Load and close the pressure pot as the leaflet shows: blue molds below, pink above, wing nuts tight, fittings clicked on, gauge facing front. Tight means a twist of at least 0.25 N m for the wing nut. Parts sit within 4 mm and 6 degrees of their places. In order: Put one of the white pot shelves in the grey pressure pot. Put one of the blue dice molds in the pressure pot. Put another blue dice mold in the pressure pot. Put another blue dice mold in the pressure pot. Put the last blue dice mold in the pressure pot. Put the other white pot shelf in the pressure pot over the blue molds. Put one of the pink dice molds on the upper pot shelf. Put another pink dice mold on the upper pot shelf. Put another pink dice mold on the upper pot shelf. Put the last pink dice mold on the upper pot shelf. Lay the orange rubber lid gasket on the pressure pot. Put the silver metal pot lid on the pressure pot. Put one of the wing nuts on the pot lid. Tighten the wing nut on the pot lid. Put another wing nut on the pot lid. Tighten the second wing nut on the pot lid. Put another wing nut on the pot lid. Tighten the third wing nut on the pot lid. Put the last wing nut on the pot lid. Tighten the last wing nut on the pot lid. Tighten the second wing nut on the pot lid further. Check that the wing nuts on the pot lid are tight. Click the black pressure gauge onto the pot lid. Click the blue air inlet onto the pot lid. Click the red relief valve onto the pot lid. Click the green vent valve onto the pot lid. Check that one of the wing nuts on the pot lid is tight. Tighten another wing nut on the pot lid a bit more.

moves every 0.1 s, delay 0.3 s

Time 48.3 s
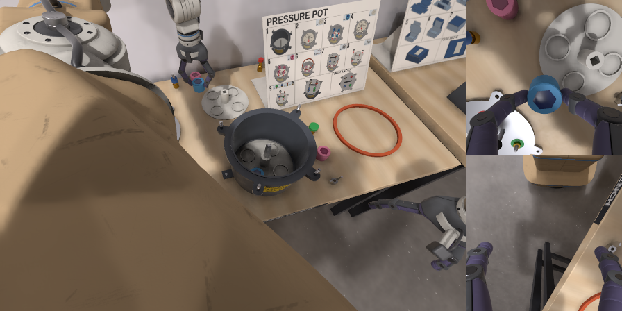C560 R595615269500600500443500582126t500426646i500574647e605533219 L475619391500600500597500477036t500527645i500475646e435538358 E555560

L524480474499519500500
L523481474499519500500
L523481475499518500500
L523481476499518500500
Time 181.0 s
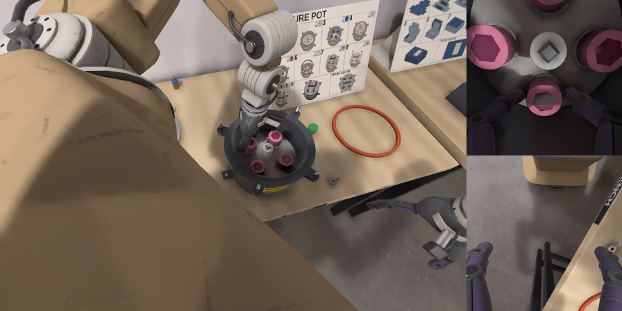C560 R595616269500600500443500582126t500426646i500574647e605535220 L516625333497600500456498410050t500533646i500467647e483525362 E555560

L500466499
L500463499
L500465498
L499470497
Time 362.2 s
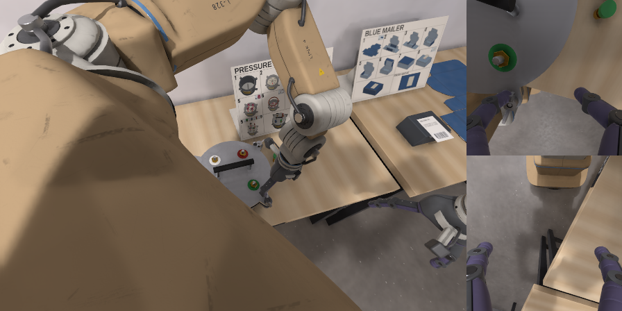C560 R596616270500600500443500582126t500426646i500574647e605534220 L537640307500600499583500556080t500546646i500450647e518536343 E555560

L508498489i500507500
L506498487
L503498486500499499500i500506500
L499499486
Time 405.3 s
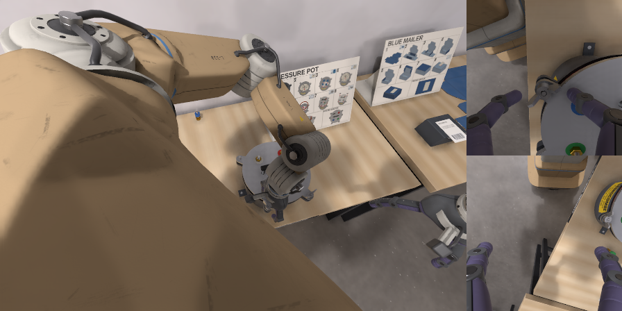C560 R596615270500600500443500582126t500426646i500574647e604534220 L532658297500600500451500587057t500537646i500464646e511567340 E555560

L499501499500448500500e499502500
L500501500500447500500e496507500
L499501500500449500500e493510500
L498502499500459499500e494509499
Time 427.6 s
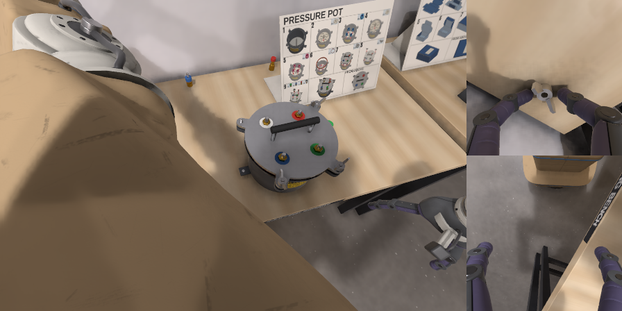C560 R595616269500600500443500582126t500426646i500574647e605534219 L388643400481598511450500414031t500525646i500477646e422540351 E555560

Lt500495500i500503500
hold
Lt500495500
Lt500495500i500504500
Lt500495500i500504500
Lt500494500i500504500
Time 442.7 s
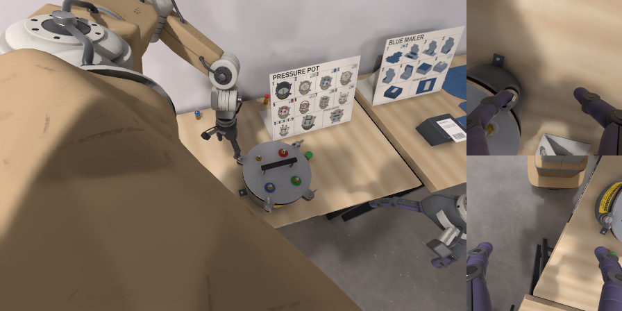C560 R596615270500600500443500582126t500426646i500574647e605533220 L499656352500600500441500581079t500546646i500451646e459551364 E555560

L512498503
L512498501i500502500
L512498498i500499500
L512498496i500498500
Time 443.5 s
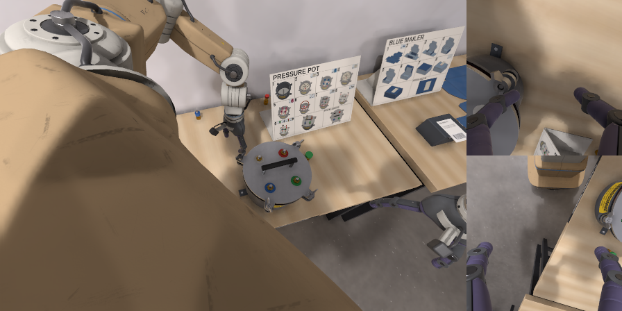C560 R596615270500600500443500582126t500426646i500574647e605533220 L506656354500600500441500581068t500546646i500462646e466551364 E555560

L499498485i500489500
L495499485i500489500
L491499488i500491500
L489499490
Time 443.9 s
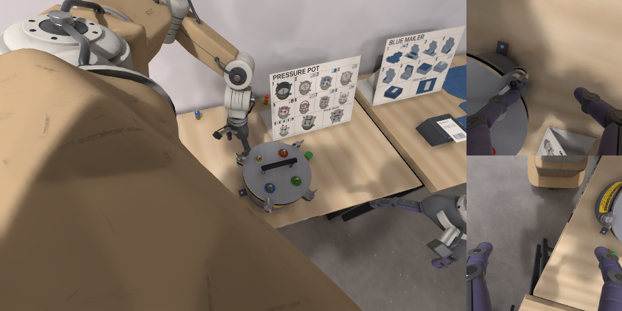C560 R596615269500600500443500582126t500426646i500574647e605533219 L508656350501600501440500580071t500546646i500459646e467552363 E555560

L489499494
L489499497i500501500
L489499500i500503500
L489499503i500504500
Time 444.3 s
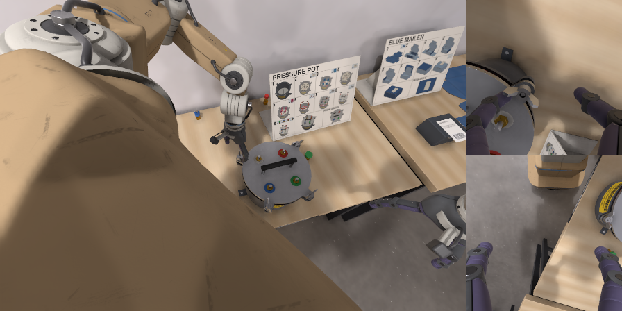C560 R596615269500600500443500582126t500426646i500574647e605533220 L505656346501600501440500580080t500546646i500449647e466553363 E555560

L490499505i500506500
L492498508i500507500
L495498510i500509500
L498498511i500510500
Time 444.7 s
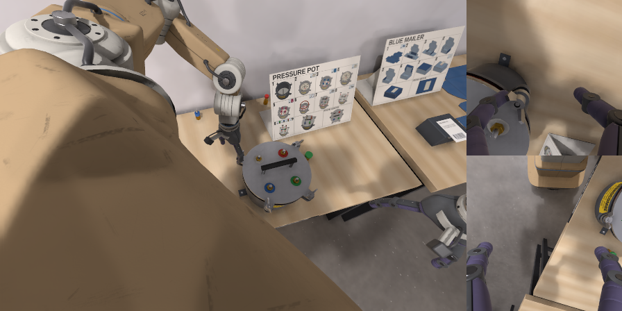C560 R596615270500600500443500582126t500426646i500574647e605533220 L500657347501600501440500580082t500546646i500447646e461552363 E555560

L502499510i500511500
L505499510i500511500
L508498509i500509500
L510498507i500507500
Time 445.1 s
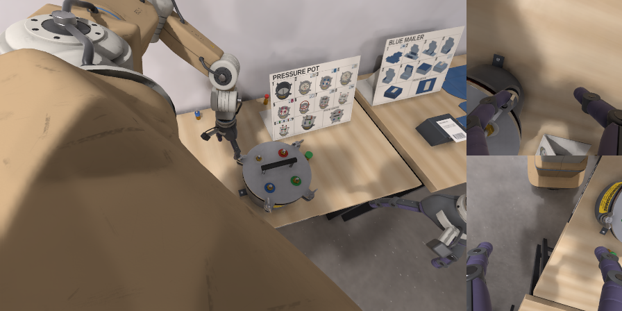C560 R596615270500600500443500582126t500426646i500574647e605533220 L498657351500600500441500580080t500546646i500450646e459551364 E555560

L512498504
L513498502i500503501
L513498499i500500501
L513499496i500498501
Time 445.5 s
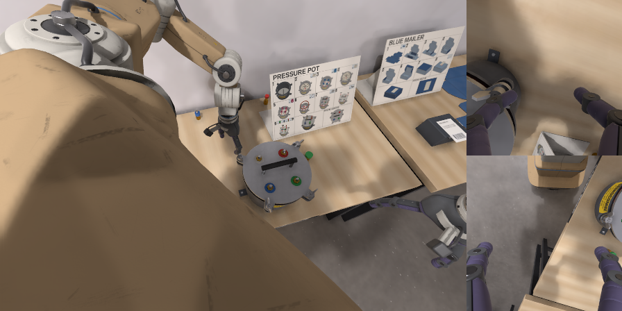C560 R596615270500600500443500582126t500426646i500574647e605533220 L501657354500600500441500581071t500546646i500459646e462551364 E555560

L512499494i500496500
L511499492i500495500
L510499490i500492500
L508499488i500487500
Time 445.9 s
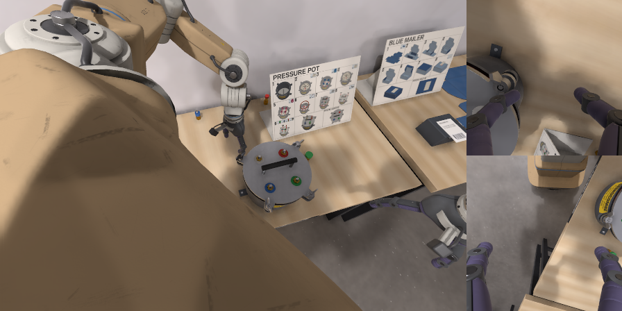C560 R596615270500600500443500582126t500426646i500574647e605533220 L505657354500600500441500581068t500546646i500462647e466552364 E555560

L505499486i500482501
L502499485i500477501e507500500
L497499485i500471501
L493500484i500466501
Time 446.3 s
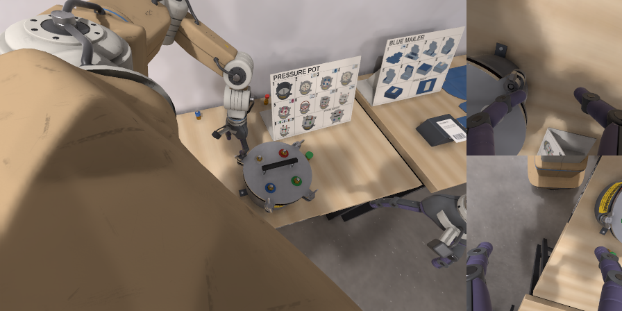C560 R596615269500600500443500582126t500426646i500574647e606533219 L507657350501600501441500581058t500546646i500471645e467553363 E555560

L488501484i500462500
L485502486i500457499
L487503492i500454498
L487504495i500458496
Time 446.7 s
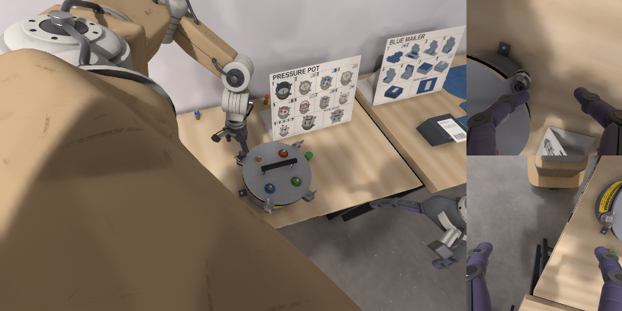C560 R596615269500600500443500582126t500426646i500574647e605533218 L506656348502600502439499580055t500546646i500475644e466552362 E555560

L486504496i500459496
L486504497i500462495
L488504498i500466495
L491504499
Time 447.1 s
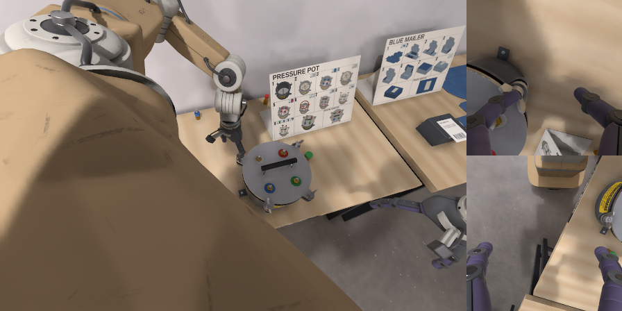C560 R596615269500600500443500582126t500426646i500574647e605533219 L502656348502600502438500579071t500546646i500459645e461551363 E555560

L498503502i500480496
L501503502i500486497
Li500498500
L503499501i500506502
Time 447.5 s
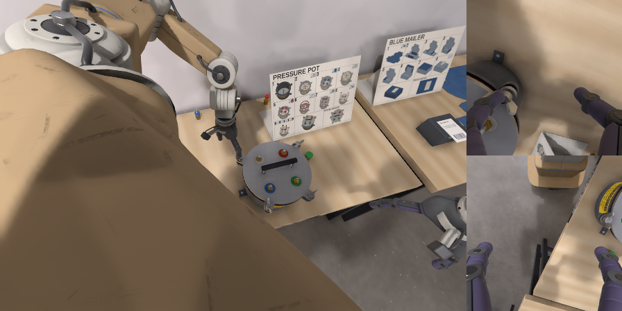C560 R596615269500600500443500582126t500426646i500574647e606533219 L499656351502600500439501579093t500546646i500436645e458551363 E555560

Li500511503
Li500515503
Li500519503
Li500521502
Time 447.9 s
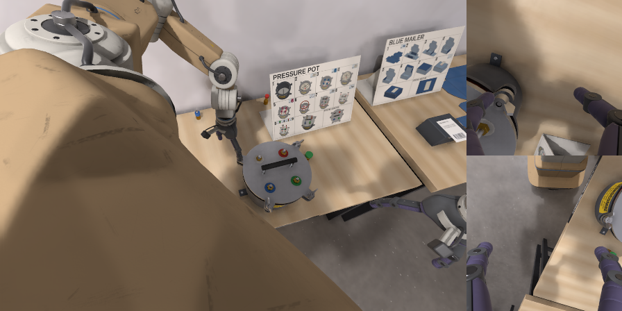C560 R596615270500600500443500582126t500426646i500574647e605533220 L499657352501600500441500581100t500546646i500430644e459551364 E555560

Li500523502
Li500523501
Li500525501
Li500527500
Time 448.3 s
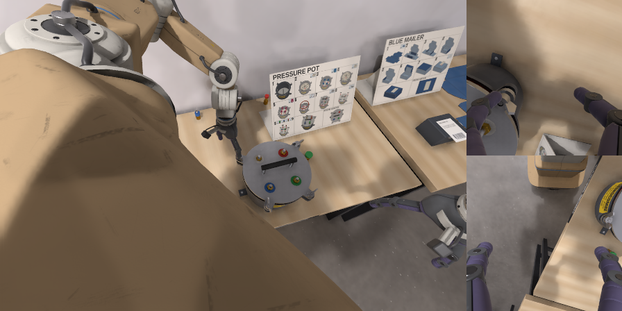C560 R596615270500600500443500582126t500426646i500574647e605533220 L499657352501600500441501581091t500546646i500439645e459551364 E555560

Li500528500
Li500525499
Lt500504500i500507500
L500496497t500493500i500504501
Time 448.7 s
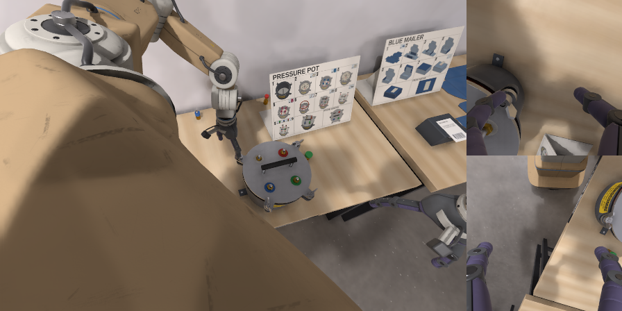C560 R596615270500600500443500582126t500426646i500574647e605533221 L499657352501600500441500581074t500546646i500455646e459551364 E555560

L499492497t500491500
L499489499t500489500i500501501
L500487499t500489500
L506488494500491500500t500495499i500509498
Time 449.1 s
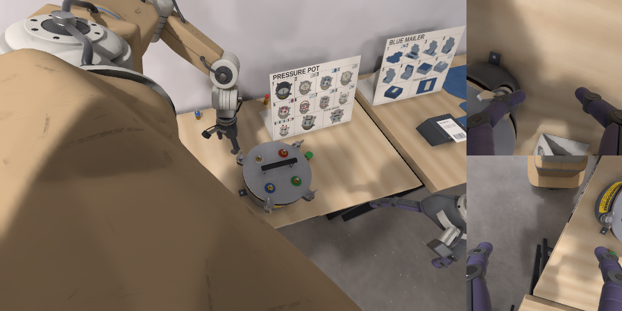C560 R596615269500600500443500582126t500426646i500574647e605533219 L499657352500600500441500580061t500547646i500469646e459551363 E555560

L513492487500478500500t500499500i500500501
L517496483500468500500t500498500i500498501
L518497481500460500500t500497500i500496501e523505499
L516498481500457500500i500498500
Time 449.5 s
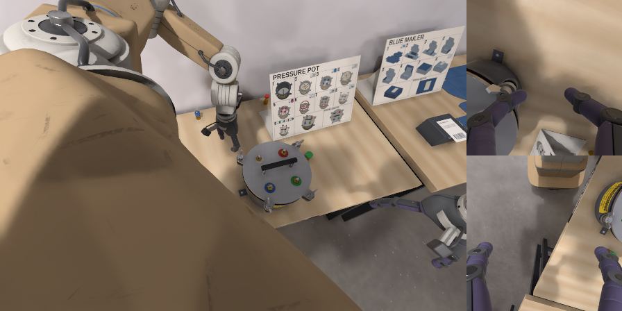C560 R596615269500600500443500582126t500426646i500574647e605533220 L500653351501600501436500577045t500533646i500471646e459549364 E555560

L515498482500456500500
L511498486500455500500
L505498494500456500500
L501499498500461500500
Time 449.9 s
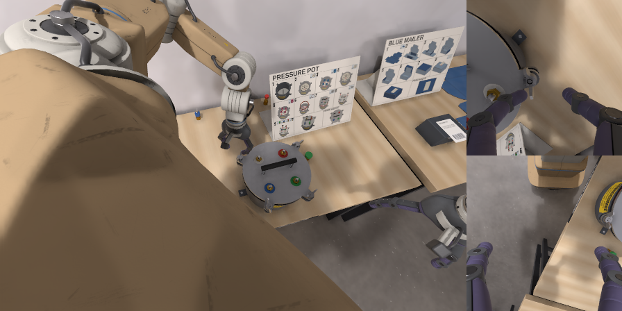C560 R596616270500600500443500582126t500426646i500574647e605534220 L508653344500600501403500525044t500531646i500470647e468553363 E555560

L500499498500465500500e501501500
L500502498500477500500e502501500
L500507498500491500500
L499510498
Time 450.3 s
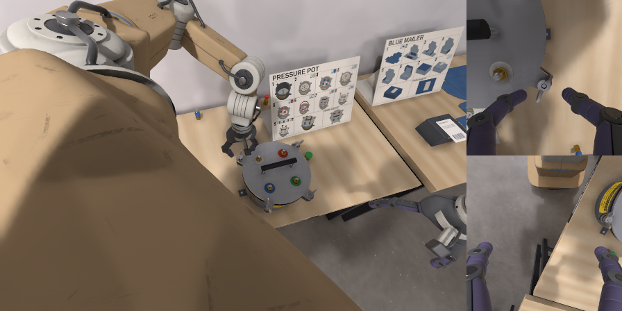C560 R596616270500600500443500582126t500426646i500574647e605534220 L510652341499600501407500463044t500531646i500470647e470555363 E555560

L499511498
L499509499
L500505499
L500502499
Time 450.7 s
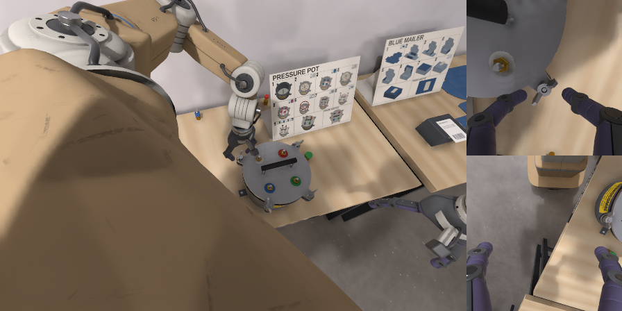C560 R596616270500600500443500582126t500426646i500574647e605534220 L510656341499600500413499451044t500531646i500470647e470557362 E555560

hold
hold
L500498498t500498500i500503500
L500498497500501499500t500488500i500513500
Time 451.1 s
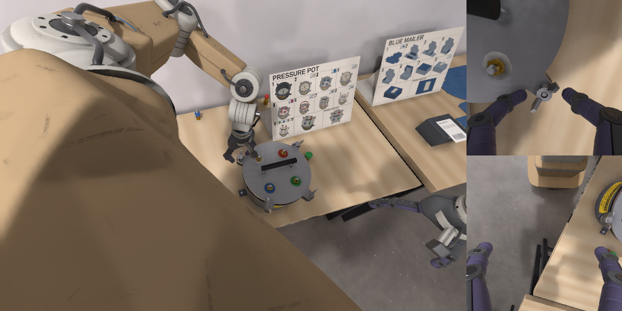C560 R596616270500600500443500582126t500426646i500574647e605534220 L510659342499600500413499451044t500531646i500470647e471558362 E555560

hold
L499498498500501500500t500488500i500511500
Lt500492498i500513496
L499498498501503500500t500497500i500503500
L499499499501511500500t500495498i500510496
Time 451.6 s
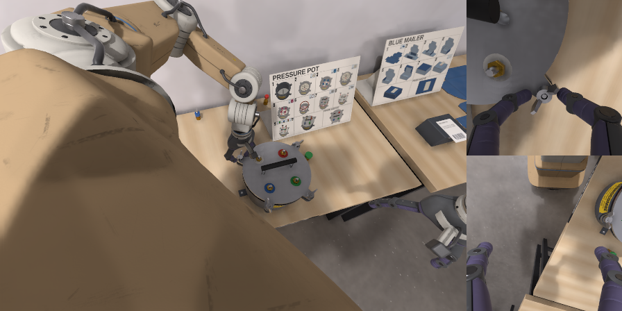C560 R596616270500600500443500582126t500426646i500574647e605534220 L510659341500600500413500451026t500522646i500479647e470558362 E555560

L499499499500521500500t500491496i500515494
L500498499500534500500
L499498499500544500500e507495501
L500498498500548500500t500491497i500515494e508494502
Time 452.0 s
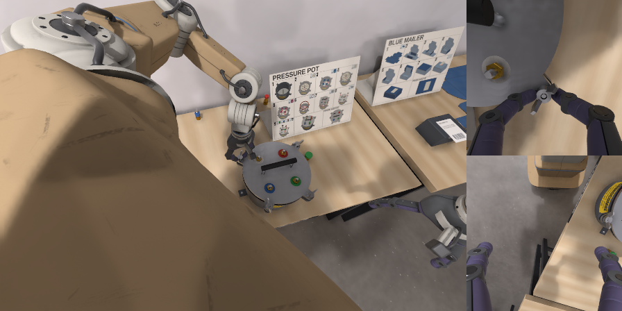C560 R596616270500600500443500582126t500426646i500574647e605534220 L510659341500600501407500462016t500516646i500484646e470558362 E555560

L500498498500549500500t500494498i500511496e507495501
L500498498500549500500t500493498i500513495e506496500
L500498498500550500500t500494498i500511496e507496500
L500498498501550500500t500493497i500511496e507496500
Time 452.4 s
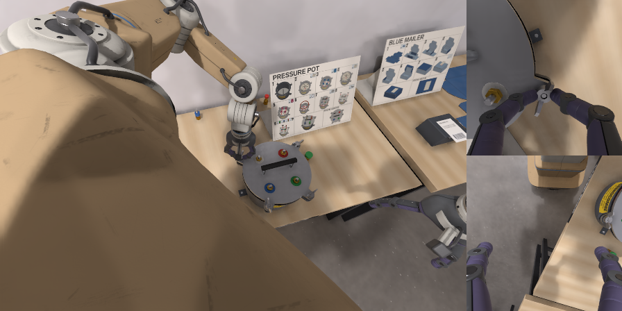C560 R596615269500600500443500582126t500426646i500574647e605533220 L510658341500600501401500517014t500515645i500485646e472556362 E555560

L500498498501550500500t500492497i500512496e507495500
L499499498500550500500t500491497i500512495
L499499498500549500500i500511496
L500499498500549500500t500493497
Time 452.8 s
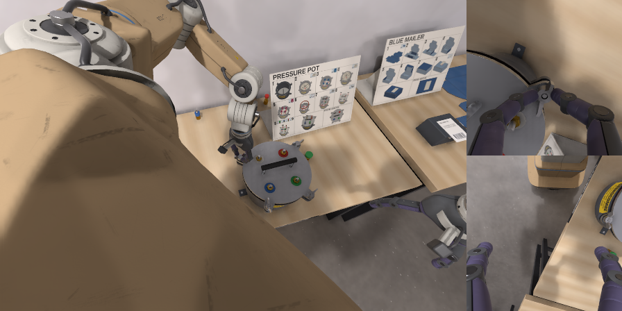C560 R596615269500600500443500582126t500426646i500574647e605533220 L510658341501600501438500578014t500516645i500485646e474554362 E555560

L500499498500550501500i500510496
L500499498500549500500t500494498i500509497e509494500
L500499498500548500500t500493498e505496500
L500498498501549500500t500491497i500510496e501500500
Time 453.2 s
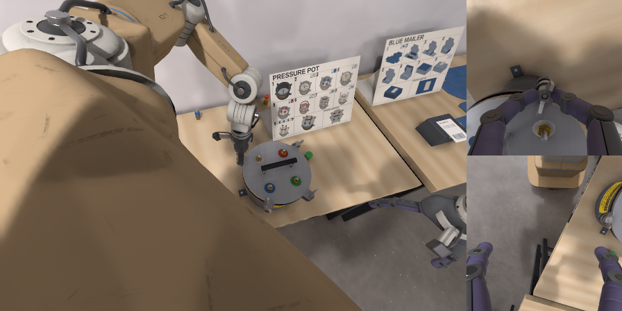C560 R596615269500600500443500582126t500426646i500574647e605533220 L510659341501600500517500599014t500516645i500486646e476552363 E555560

L499499498500549500500
L499499499500549500500t500493497
L500498499500549500500i500509497e501501500
L500499498500550500500e501501500
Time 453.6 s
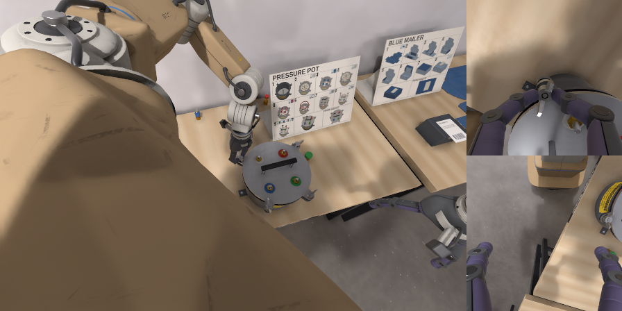C560 R596616269500600500443500582126t500426646i500574647e605534220 L510659341500600500578500562014t500516646i500486646e477551363 E555560

L500499498500549500500e501501499
L500498498500548500500t500493497i500511496e501501499
L500499498500548500500
L500499498500550499500e500501500
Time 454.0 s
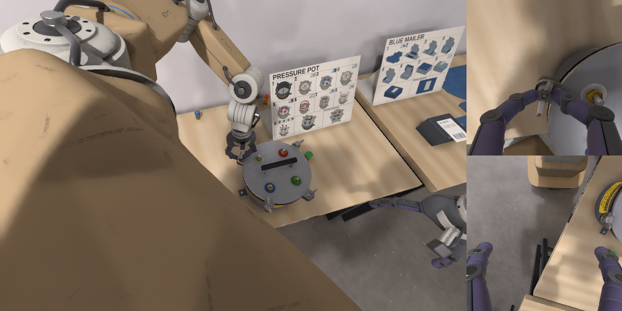C560 R596615269500600500443500582126t500426646i500574647e605533220 L510658341500600499600500502014t500516645i500485646e477551363 E555560

L499498498500550499500t500493498e499501500
L499499498500549500500t500492498i500513495
L499499498500547500500t500492497
L499499498500539500500t500493498i500511496
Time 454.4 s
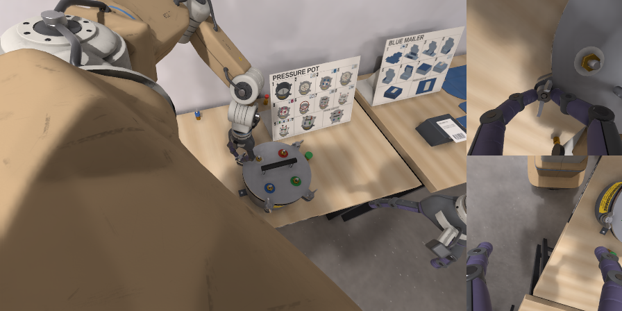C560 R596616269500600500443500582126t500426646i500574647e605534220 L510659341500600499576500435014t500515645i500485646e477551363 E555560

L500499499500528500500t500494498
L500499499500515500500t500495498i500510496
Li500509497
Lt500496498i500508497
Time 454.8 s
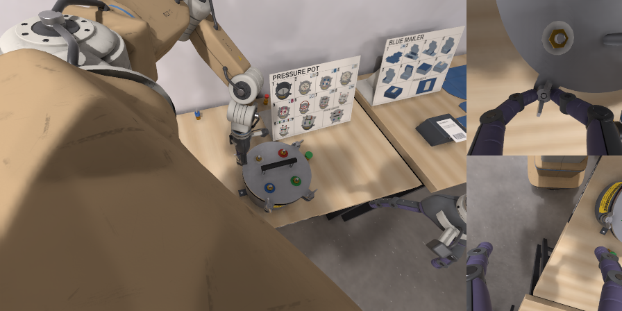C560 R596615269500600500443500582126t500426646i500574647e605533220 L510659341499600500514500401014t500515645i500485646e478550363 E555560

hold
Lt500496499i500506498
L499497498500496500500t500498500i500502500
L499495498500489500500t500501500i500499500
L500494498500473500500t500503500i500497500
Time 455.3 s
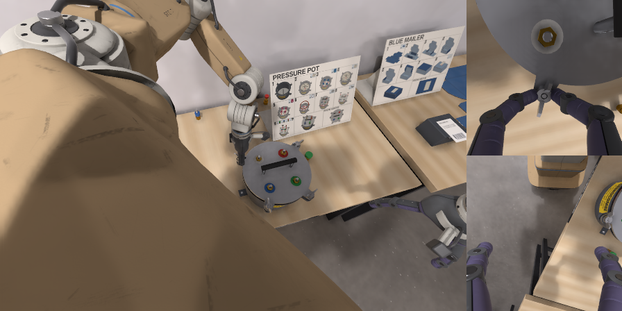C560 R596615270500600500443500582126t500426646i500574647e605533220 L510659341499600500506500400014t500516645i500485646e479549363 E555560

L500494498500457500500t500505500i500495500
L499496499501450500500t500516500i500483499
L499498499501450500500t500518500i500480499e499503499
L500499499500449500500i500485500
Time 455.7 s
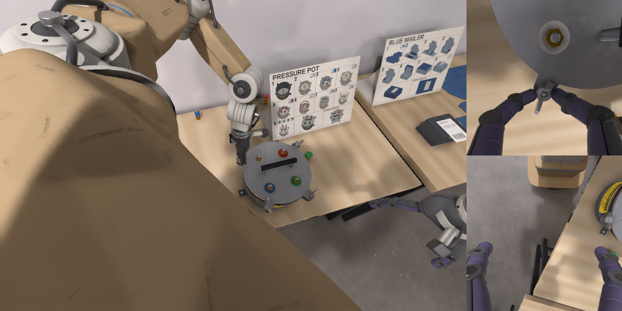C560 R596615270500600500443500582126t500426646i500574647e605533220 L510658341500600499525500403018t500517646i500483647e477550363 E555560

L501499499500448500500t500507500
L499499498500448500500
L499498498500449500500
L499498498500450500500
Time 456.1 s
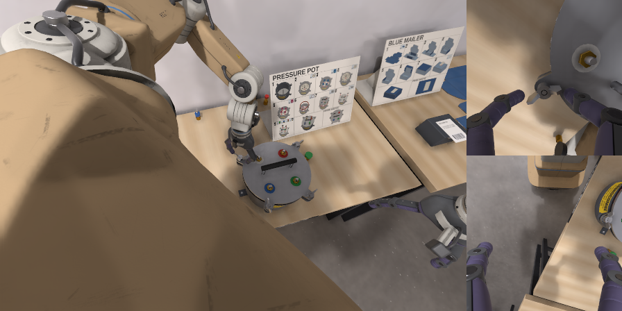C560 R596616270500600500443500582126t500426646i500574647e605534220 L510658341500600499585500447053t500535646i500465646e475552363 E555560

L500498498501448500500
L500498498501448500500e501503500
L500499499500449500500
L500499499500449500500
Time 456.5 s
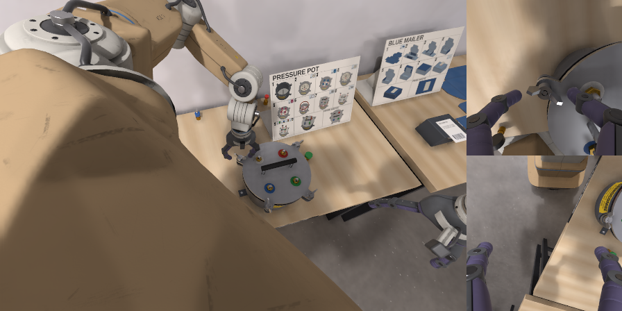C560 R596616270500600500443500582126t500426646i500574647e605534220 L510658341500600499595500531057t500537646i500463647e472555362 E555560

L499499498500448500500
L499498498500448500500
L499498498500448500500
L500499499500449500500e500503499
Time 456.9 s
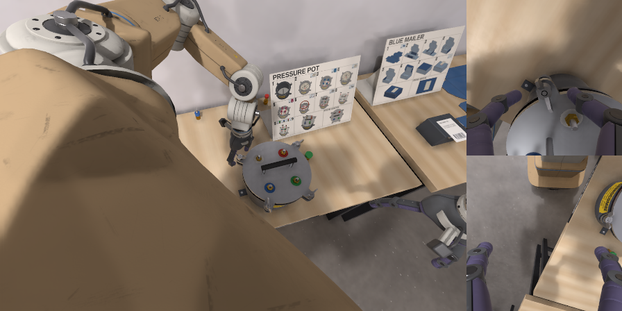C560 R596615270500600500443500582126t500426646i500574647e605533220 L510657341501600500547499588057t500537646i500463647e471556362 E555560

L500499499500448500500e500502499
L500498499500448500500e499503499
L499498498500448500500e498504499
L500499498500448500500
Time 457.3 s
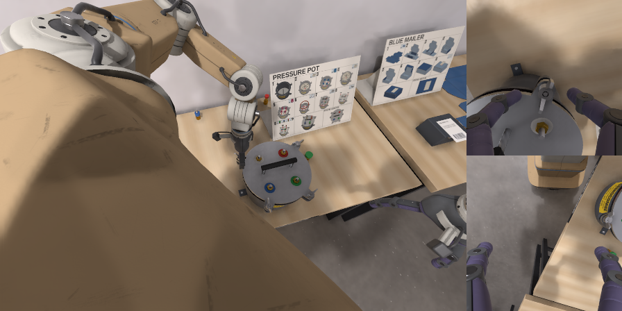C560 R596615270500600500443500582126t500426646i500574647e605533220 L510657341500600500472500596057t500537646i500463647e470558362 E555560

L500499498500448500500
L500498498500448500500
L500498498500449500500
L499499499501449500500
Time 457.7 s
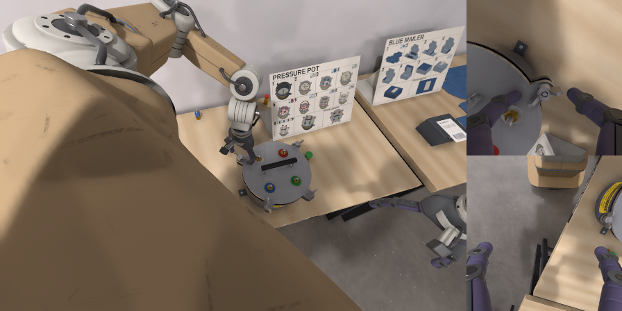C560 R596615270500600500443500582126t500426646i500574647e605533220 L510657341500600500413500549057t500537646i500463647e469560361 E555560

L499501499501449500500e500503499
L500501499500448500500
L500501498500450499500
L499501498500459500500
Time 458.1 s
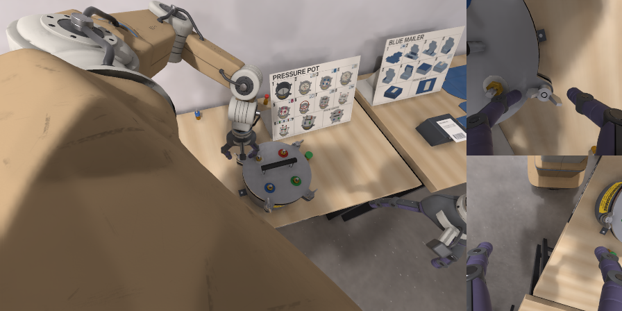C560 R596615270500600500443500582126t500426646i500574647e605533220 L510657341499600501403500475057t500537646i500463647e468562360 E555560

L499501499500470500500
L500500499500485500500
hold
L500499498501499500500
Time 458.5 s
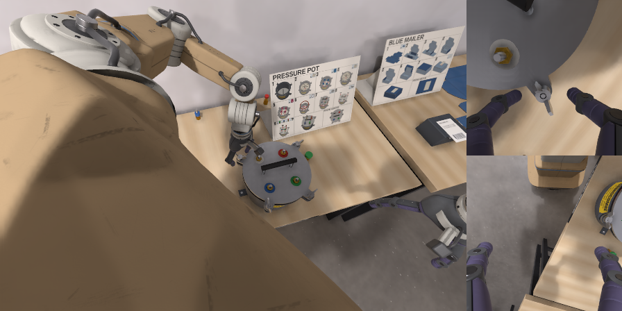C560 R596615270500600500443500582126t500426646i500574647e605533220 L510659341499600500440499420057t500537646i500463647e467564360 E555560

hold
hold
L499498499500501500500t500494500i500506500
Lt500488500i500512500
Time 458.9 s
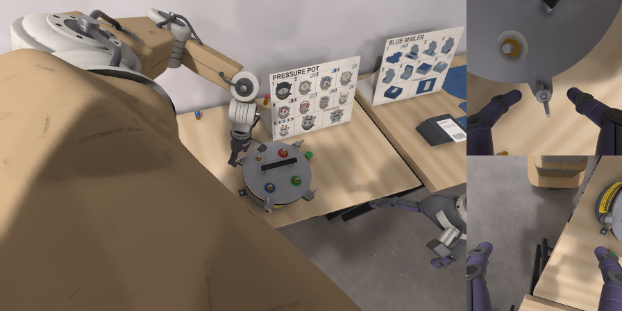C560 R596615270500600500443500582126t500426646i500574647e605533220 L510659341499600500447500415057t500537646i500463647e467564359 E555560

L500498499500501500500t500488500i500512500
Lt500488500i500512500
L500498499500501500500t500489500i500512500
L500498498500503500500t500493498i500512497
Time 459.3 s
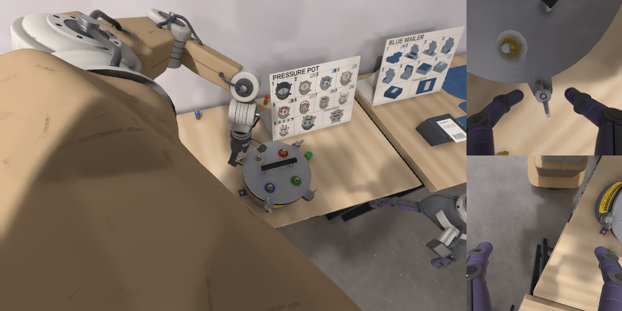C560 R596615270500600500443500582126t500426646i500574647e605533220 L510659341499600500447500415043t500529646i500470647e467564360 E555560

L499498498500511500500t500497500i500504500
L499498498500522500500t500492498i500511496
L500498498500534500500t500483493i500525488
L500499498500544500500t500476488i500535480e505494502
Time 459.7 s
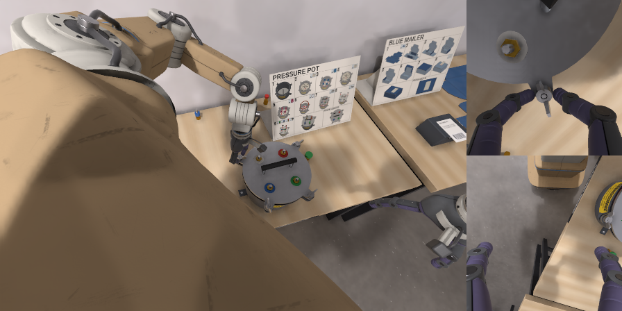C560 R596615270500600500443500582126t500426646i500574647e605533220 L510659341499600500443500418018t500517645i500483646e467564360 E555560

L500498498500549500500t500481490i500530484
L500498498500549500500t500483492i500527487
L500498498500551500500t500484493i500525488
L500498498500551500500t500485493i500523489
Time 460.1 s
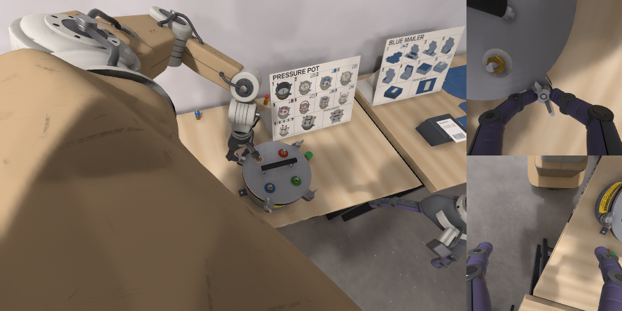C560 R596615269500600500443500582126t500426646i500574647e605533220 L510659341499600501412500452012t500514645i500485645e468563360 E555560

L500498498500550500500t500486494i500522490
L500498498500550500500i500521491e506494502
L500498498500550500500t500487494e506494502
L500498498500550500500t500487495i500520492e505495502
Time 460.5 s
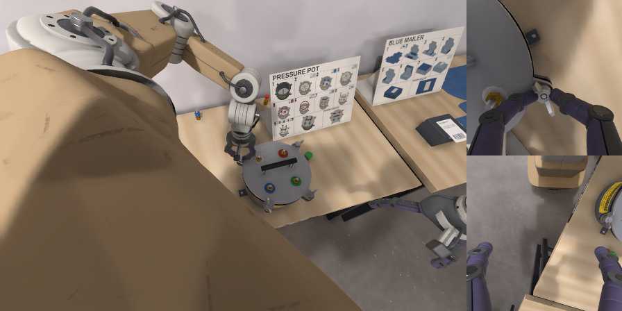C560 R596616269500600500443500582126t500426646i500574647e605534219 L510659341500600501406500533013t500514645i500485645e469561360 E555560

L500498498500551500500i500519492e505496501
L499499498500550500500t500488495e505496501
L499499498500550500500t500488495i500517493e505495501
L499498498500549500500t500489496i500515494
